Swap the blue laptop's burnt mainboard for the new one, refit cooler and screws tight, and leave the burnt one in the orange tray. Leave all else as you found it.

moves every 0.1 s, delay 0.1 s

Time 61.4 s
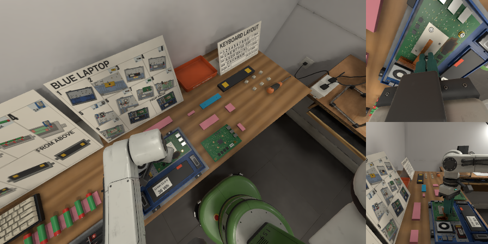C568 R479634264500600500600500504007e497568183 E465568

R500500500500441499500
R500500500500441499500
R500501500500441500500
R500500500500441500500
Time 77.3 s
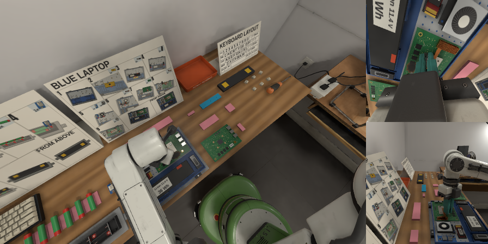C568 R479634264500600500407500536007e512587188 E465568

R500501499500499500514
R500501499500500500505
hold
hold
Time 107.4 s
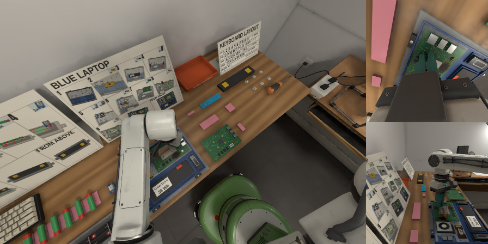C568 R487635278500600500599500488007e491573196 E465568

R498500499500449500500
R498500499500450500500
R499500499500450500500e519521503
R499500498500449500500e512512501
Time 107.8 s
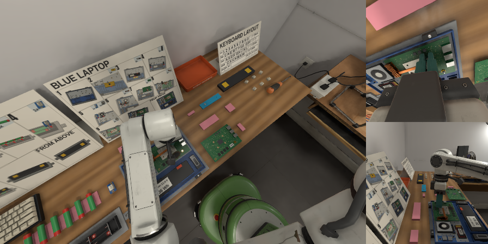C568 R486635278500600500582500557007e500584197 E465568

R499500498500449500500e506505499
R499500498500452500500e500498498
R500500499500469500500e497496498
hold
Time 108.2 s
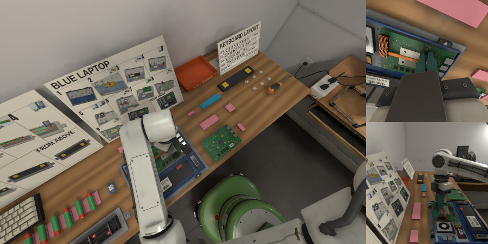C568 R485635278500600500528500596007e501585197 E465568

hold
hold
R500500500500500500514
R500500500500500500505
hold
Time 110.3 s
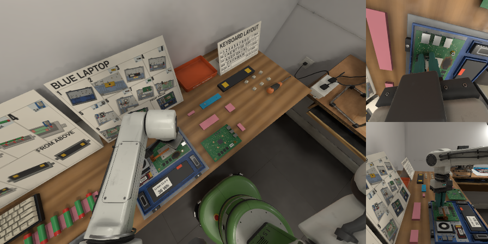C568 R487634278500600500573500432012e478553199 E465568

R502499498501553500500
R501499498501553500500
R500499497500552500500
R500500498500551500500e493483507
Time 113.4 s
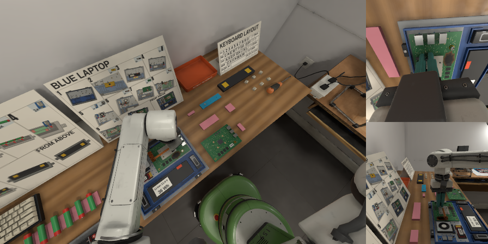C568 R487635278500600500580500440007e484564196 E465568

R498500501500449500500
R498500501500450500500
R498500500500450500500
R498500500500450500500
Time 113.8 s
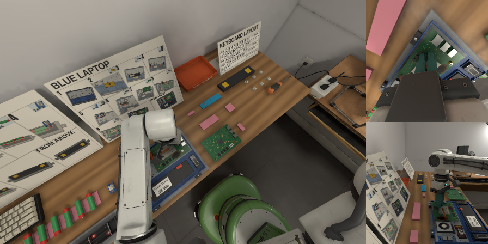C568 R486635278500600500600500508007e492575196 E465568

R498500499500450500500
R498500499500450500500
R499500499500450500500e517518502
R499500499500450500500e507506500
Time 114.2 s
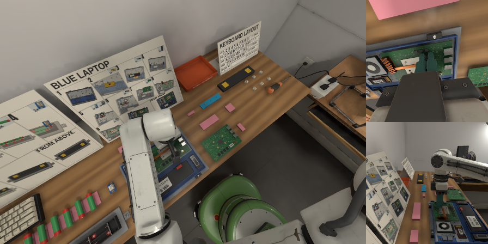C568 R486635278500600500570500571007e500585197 E465568

R499500498500450500500e502501498
R499500498500460500500e498498498
R500500499500479500500
hold
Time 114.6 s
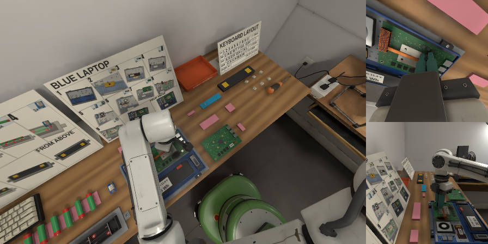C568 R485634278501600500524500597007e501584196 E465568

R500500500
hold
R500500500500501500515
R500500500500500501505
hold
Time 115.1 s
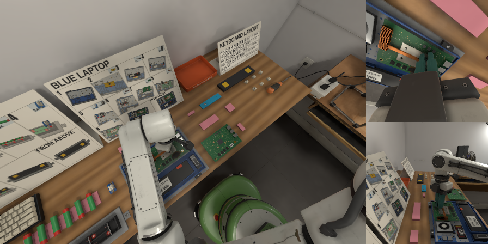C568 R485634278500600500523500597011e501584196 E465568

R500500500500500500500
R499500498499503500500
R499500498499513500500
R501499501500525500500
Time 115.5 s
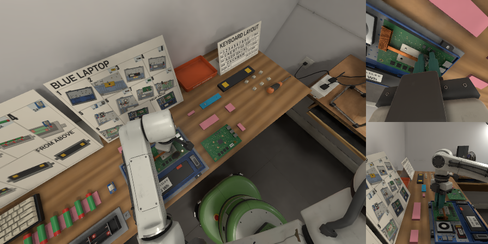C568 R485635278500600500530500595012e500583196 E465568

R501498501500534500500
R502498501500539500500
R501499501500545500500
R502500501500550500500e477470500
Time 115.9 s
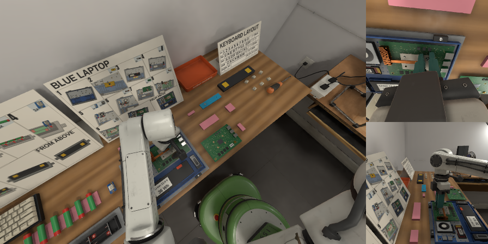C568 R486634278500600500576500565012e492575195 E465568

R502499500500553500500
R502499500500553500500
R502500500500553500500
R502500499500554500500
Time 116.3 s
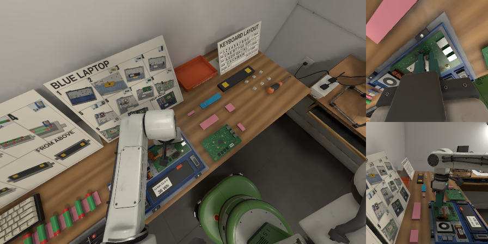C568 R486634278500600500600500496012e484563196 E465568

R501499499500554499500
R501499499500554499500
R501500499500554500500
R500500499500554500500
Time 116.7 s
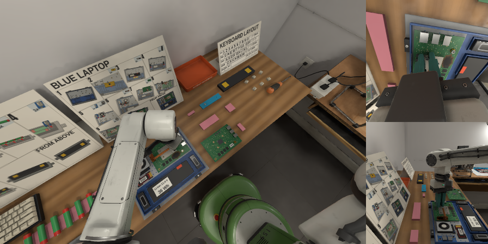C568 R487634278500600500568500427012e477551199 E465568

R500499498500553500500
R500499499500553500500
R500499499501554499500
R499500500500554499500e495488504
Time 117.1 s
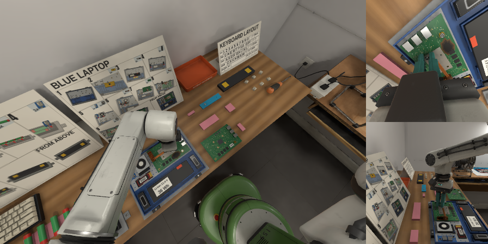C568 R487634277500600500498500400012e472541203 E465568

R499500499500554500500e498494501
R500500501500554500500e500501500
R499500500500554500500e499498501
R500501500500550500500e501503499
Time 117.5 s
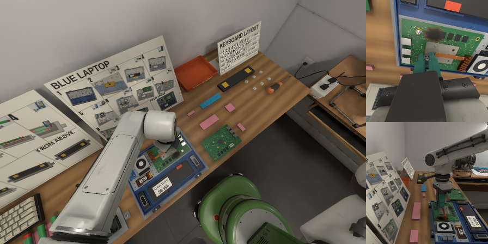C568 R486634277500600500429500429012e472540204 E465568

R500500500500533500500
hold
hold
hold
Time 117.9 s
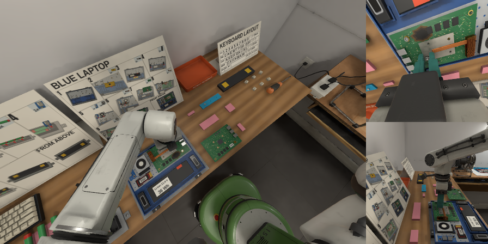C568 R486634277500600499412500453012e472540204 E465568

R500500500501500500488
hold
hold
hold
hold
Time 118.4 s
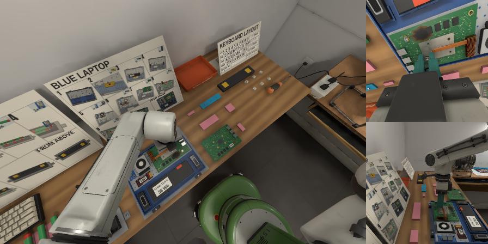C568 R486634277500600500412500453010e472540204 E465568

hold
hold
hold
R500500500500487500500
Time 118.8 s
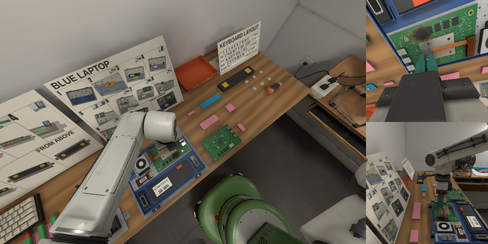C568 R486634277500600500412500453007e472540204 E465568

R500500500500465500500
R500500500500448500500
R500500500500442500500
R500500500500442500500
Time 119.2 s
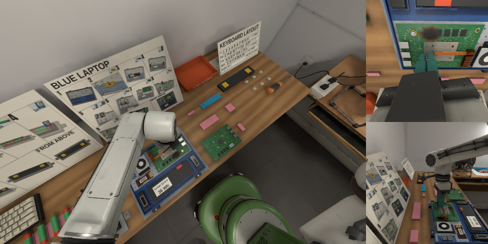C568 R486634277500600500448500415007e476548200 E465568

R500500500500442500500
R500500500500442500500
R500500500500441500500
R500500500500441500500e521533493
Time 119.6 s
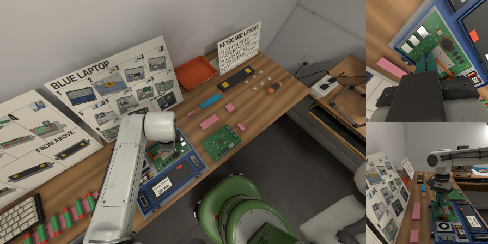C568 R486634277500600500527500404007e482560196 E465568

R500501500500441500500
R500501500500441500500
R500500499500442500500
R500500499500442500500
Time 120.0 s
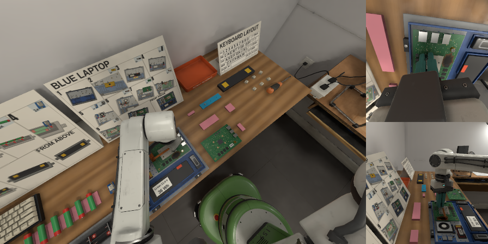C568 R486634277500600500590500457007e492573194 E465568

R500500499500442500500
R500500500499441500500
R500500500500441499500
R500500499500441499500e523525507
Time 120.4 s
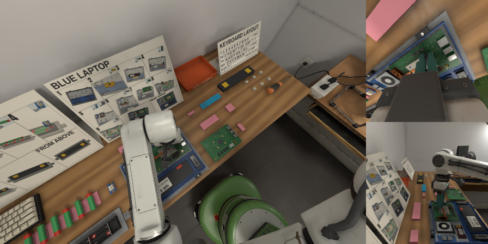C568 R486634277500600500593500538007e503587197 E465568

R501501499500441500500e512512503
R500500499499442500500e502502501
R500500500500442500500e498498500
R500500500500442500500e498498499
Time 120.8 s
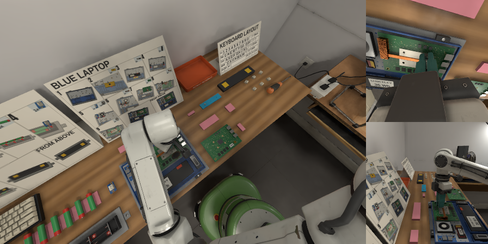C568 R486634277500600500534500594007e506590198 E465568

R500500500500442500500e501502501
R500500500500442500500e502503501
R500501500500441500500e501501500
R500501500500441500500e500499499
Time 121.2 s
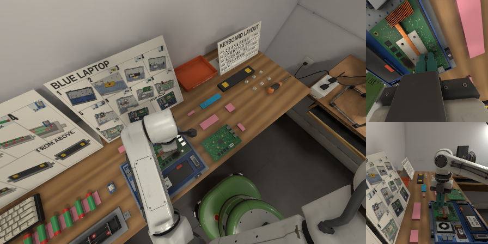C568 R486634277500600500453500588007e506590198 E465568

R500501500500441500500e505504502
R500501500500454500500
R500501500500476500500
hold
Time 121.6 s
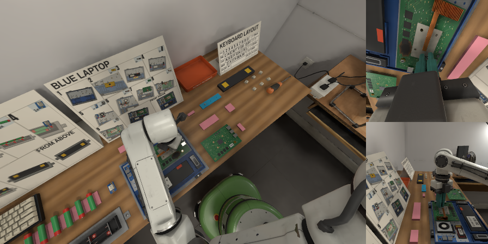C568 R486634277500600500407500536007e509593199 E465568

hold
R500501500500501500514
R500501500500501500505
hold
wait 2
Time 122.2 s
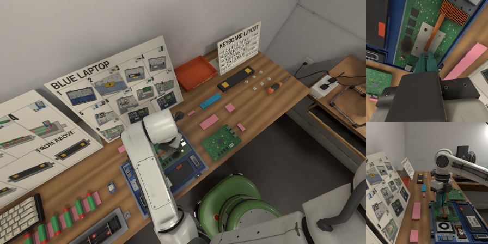C568 R486635277500600500406500533008e509593199 E465568

hold
R500499500500504500500
R500499500500523500500e485485493
R501498500500545500500
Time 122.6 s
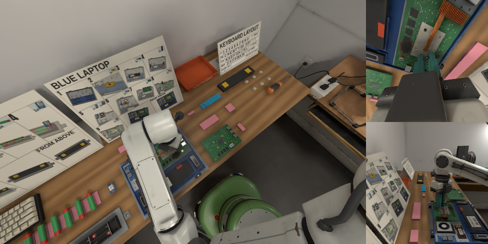C568 R486635277500600500408500539012e507591198 E465568

R500498500500556500500
R500499500500558500500
R500500500501558500500e472466494
R501500500501559499500
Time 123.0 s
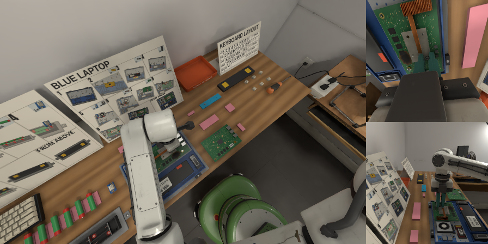C568 R486634277500600500462500592012e495578195 E465568

R500499500500559499500
R500499500500559500500
R500500500500558500500
R500500500500558500500e479468505
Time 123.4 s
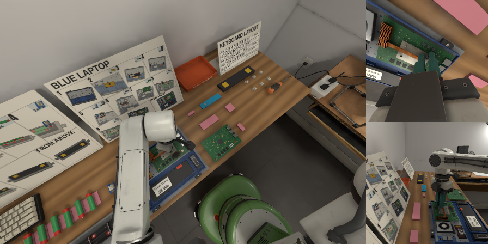C568 R486634277500600500544500590012e486565195 E465568

R500500500500558500500
R500499500500559500500
R501499500500559499500
R500499500500558500500
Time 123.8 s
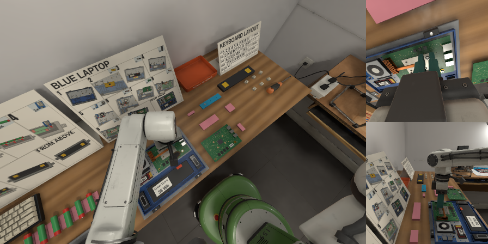C568 R486634277500600500596500528012e478552198 E465568

R500500500500558500500e485471512
R500500500500559500500
R500500500500559499500
R500499500500558499500e495489506
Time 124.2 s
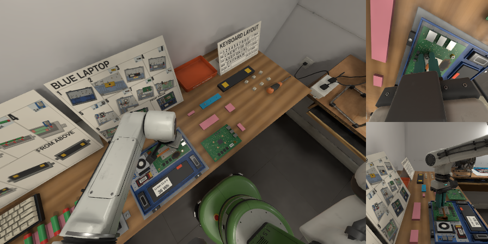C568 R486634277500600500585500447012e472541204 E465568

R500499500500558500500e498495502
R501500500501559500500e500499499
R501500500501559500500e501501499
R500500500500558500500e500500499
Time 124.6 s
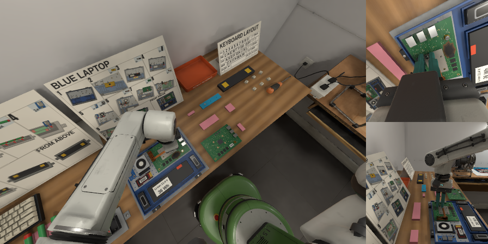C568 R486634277500600500518500402012e472540204 E465568

R500499500500558500500e500500501
R500500500500559500500e499498501
R500500500500559500500e500500499
R500500500500555500500e500500500
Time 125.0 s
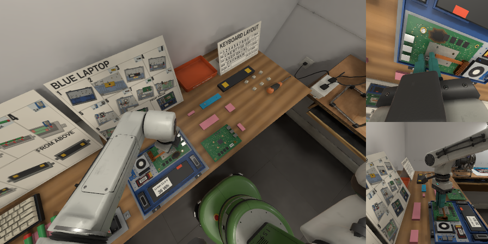C568 R486634277500600500439500421012e472540204 E465568

R500500500500535500500
R500500500500514500500
R500500500
hold
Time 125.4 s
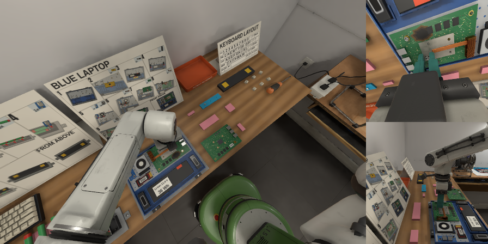C568 R486634277500600500412500453012e471539205 E465568

hold
R500500499500500500488
hold
hold
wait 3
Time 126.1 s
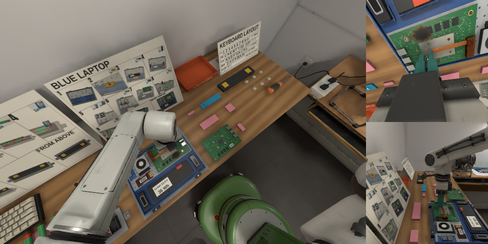C568 R486634277500600500412500453008e471539205 E465568

R500500500500487500500
R500500500500465500500
R500500500500449500500
R500501500500442500500e514529486
